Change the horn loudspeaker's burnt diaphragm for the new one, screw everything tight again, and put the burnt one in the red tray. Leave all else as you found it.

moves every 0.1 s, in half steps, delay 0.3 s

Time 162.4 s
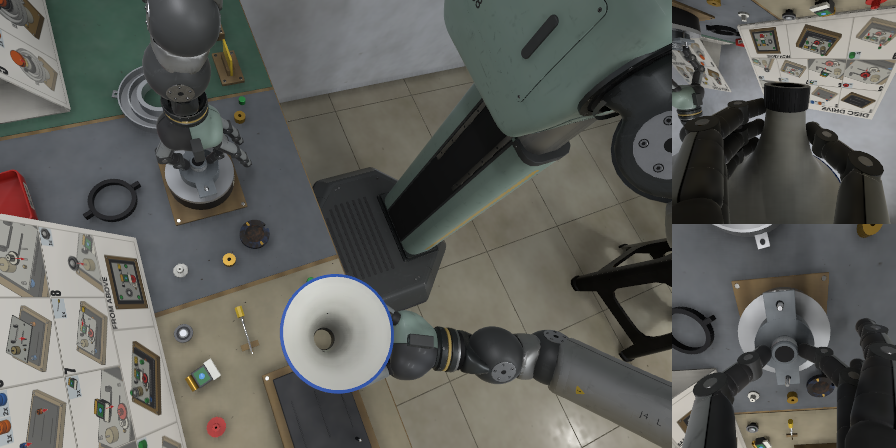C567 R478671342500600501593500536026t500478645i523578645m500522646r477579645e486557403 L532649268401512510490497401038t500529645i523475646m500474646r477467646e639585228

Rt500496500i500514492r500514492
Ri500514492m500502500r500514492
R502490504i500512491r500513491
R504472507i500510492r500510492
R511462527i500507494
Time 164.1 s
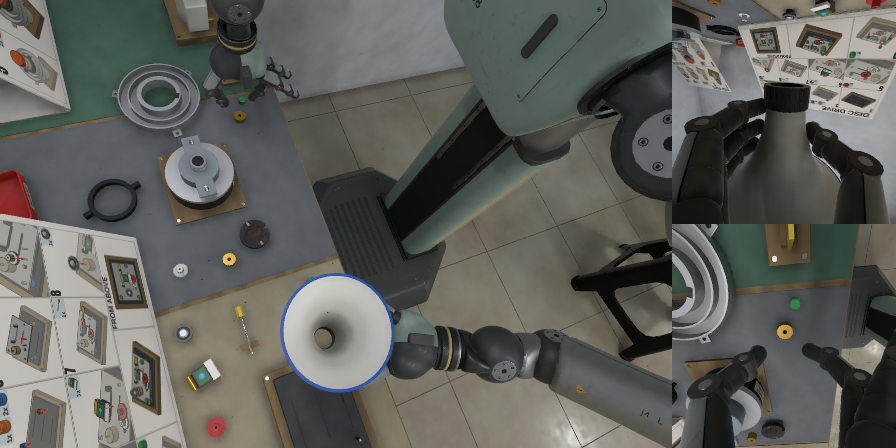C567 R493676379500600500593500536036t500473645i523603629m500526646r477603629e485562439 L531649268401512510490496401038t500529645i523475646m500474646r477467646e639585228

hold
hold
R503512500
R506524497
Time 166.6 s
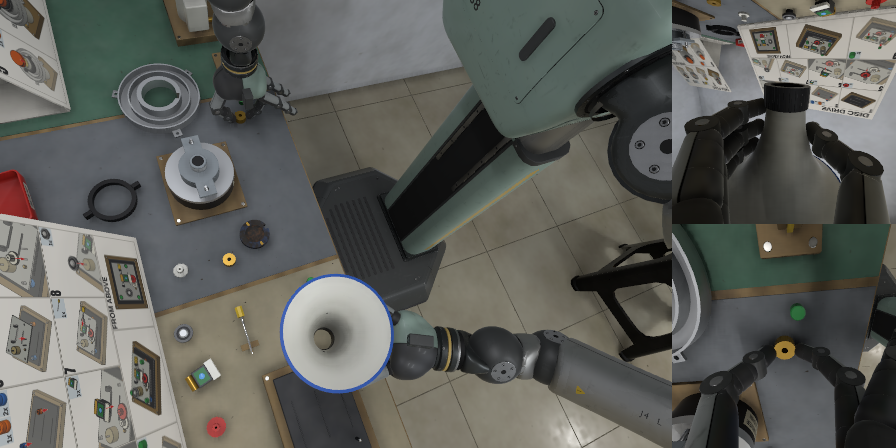C567 R493688378500600500593500536018t500483645i523603629m500518647r477603629e484574438 L532649268401512510490497401038t500529645i523475646m500474646r477467646e639585228

Rt500511496i500494505m500483494r500494505
Ri500493504r500493505
Ri500493504r500493505
R501496501i500493504
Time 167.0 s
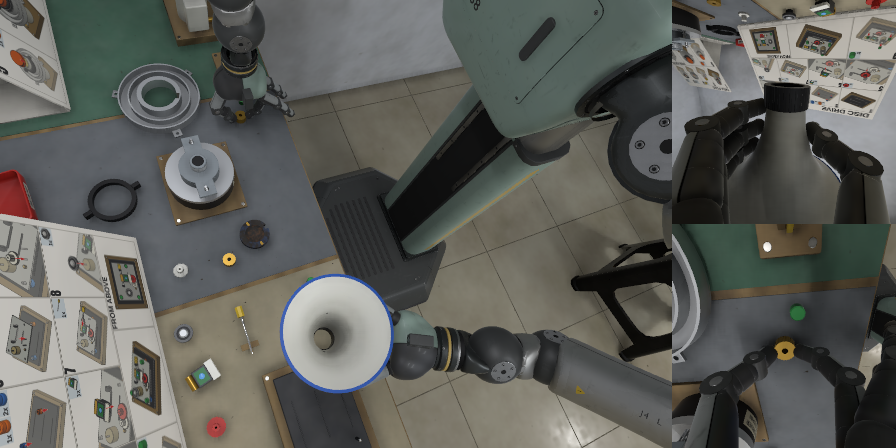C567 R493688378500600500593500536015t500484644i523595635m500517646r477597634e484574438 L531649268401512510490497401038t500529645i523475646m500474646r477467646e639585228

R503478503i500493504r500495503
R504454504
R504422504i500493504r500497502
R503404500500494500500i500494503r500496502
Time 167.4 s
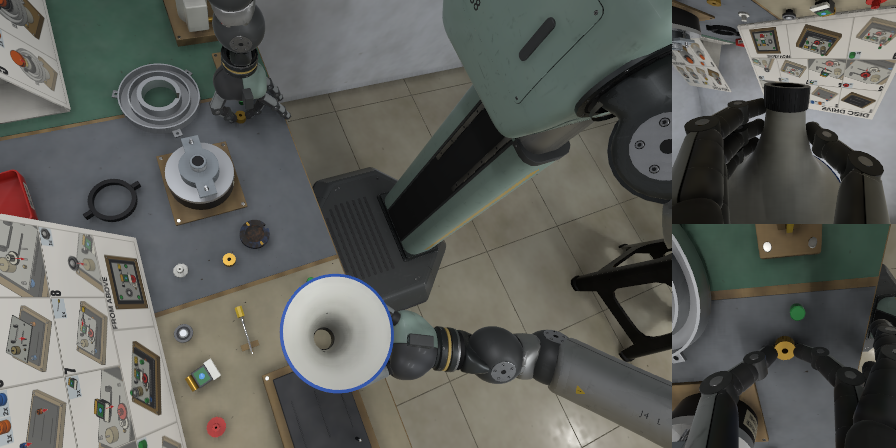C567 R494688378500600500593500536015t500484645i523588640m500517646r477590639e484574438 L531649268401512510490497401038t500529645i523475646m500474646r477467646e639585228

R493414490500468500500
R484436479501438499500e502450486
R478466468501414499500r500498501e498464465
R475490462500402500500e495478459
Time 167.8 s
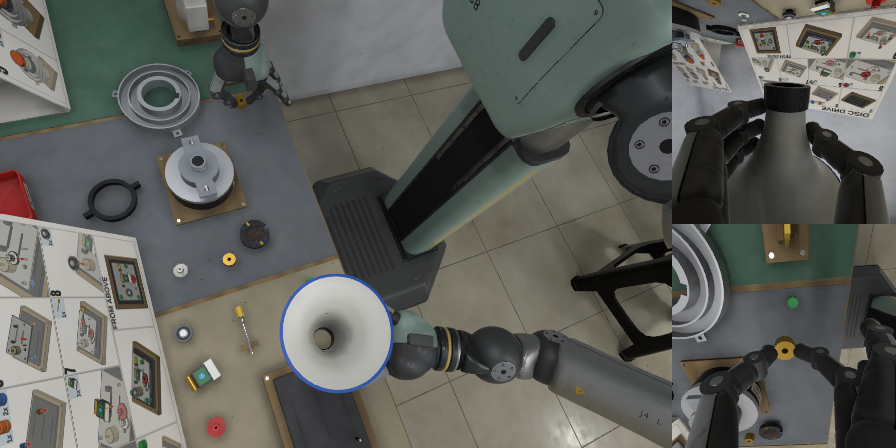C567 R494673378500600500593500537015t500484645i523580644m500517646r477585642e485565442 L532649268401512510490497401038t500529645i523475646m500474646r477467646e639585228

R474502464500398500500r500497501e495490456
R472502465500396500500e496486458
R474502464500394500500e496488458
R474502464499394501500r500498501e499486455
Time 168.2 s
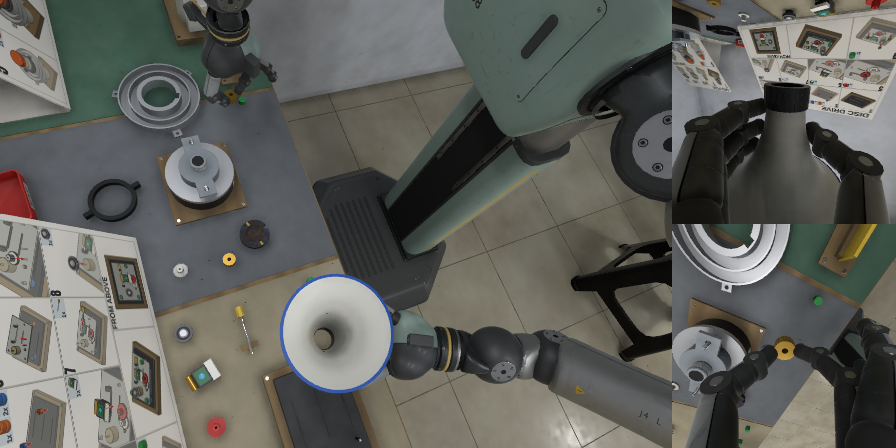C567 R490665372500600500556500583015t500484645i523578645m500517646r477582644e485557436 L531649268401512510490497401038t500529645i523475646m500474646r477467646e639585228

R474502464499396501500e502482452
R472500465500394500500
R474498467500396500500
R474500470499400499500
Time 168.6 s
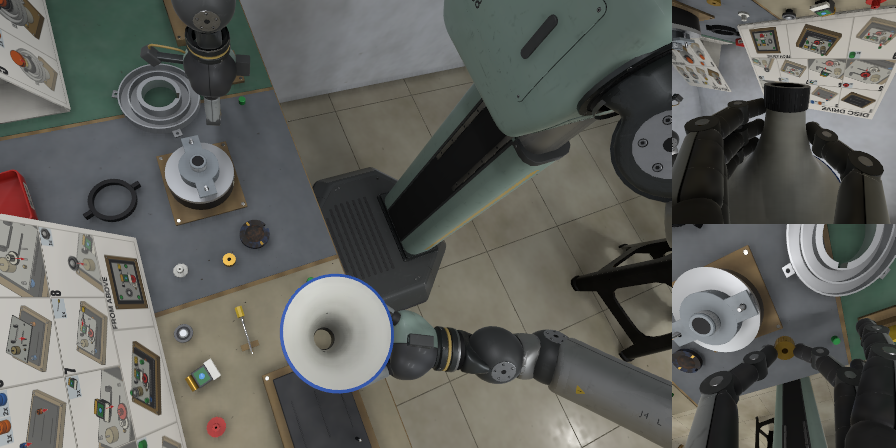C567 R483665363500600501483499598015t500484645i523578645m500517646r477579644e485555426 L532649268401512510490497401038t500529645i523475646m500474646r477467646e639585228

R478502474497412500500
R484502482499432501500
R491500492499462501500
R499498499
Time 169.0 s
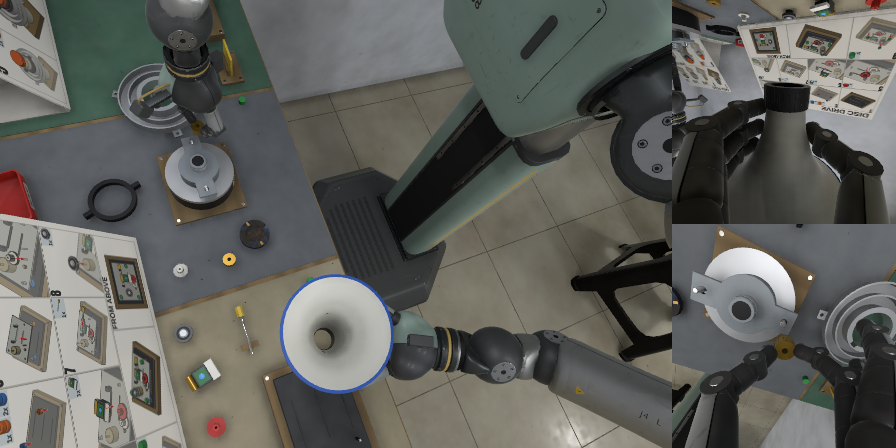C567 R477666355500600500419500558015t500484645i523578645m500517646r477578645e486551417 L532649268401512510490497401038t500529645i523475646m500474646r477467646e639585228

hold
R500498503500500500500
hold
hold
